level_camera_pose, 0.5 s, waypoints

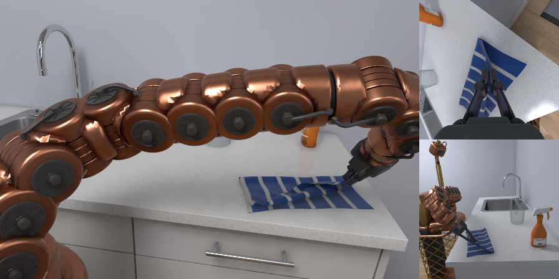R 354 340 643, 1 80 61, 47 53 -71, 3. Camera 1313, 2 37 93, 100 -4 0
R588585411501580561547553429003

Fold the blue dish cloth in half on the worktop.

R592587408505578563546554430006
